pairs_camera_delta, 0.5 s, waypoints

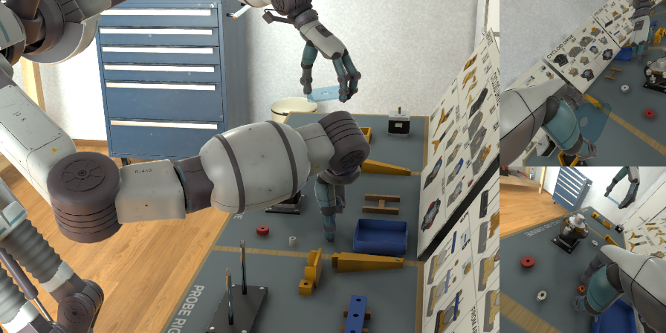R 162 118 1486, 3 93 37, 14 -37 92, 22, tips 21 30 153, 22 88 155, 9 56 90. L 189 -188 1831, 4 93 37, -79 -20 58, 88, tips 22 -4 153, 34 -112 154, 9 -112 154. Base. Camera 691, -4 -93 -37

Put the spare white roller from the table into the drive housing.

R: position x=+0 y=-7 z=-3 grip=-1 thumb thumb_x=+0 thumb_y=+0 thumb_z=+0 index index_x=+0 index_y=-1 index_z=+0 middle middle_x=+0 middle_y=-1 middle_z=+3 | L: position x=+0 y=+0 z=+0 grip=-15 thumb thumb_x=+0 thumb_y=-26 thumb_z=-1 index index_x=+0 index_y=+13 index_z=+0 middle middle_x=+0 middle_y=+13 middle_z=-2 | base forward=+0 left=+0 turn_left=+0.0
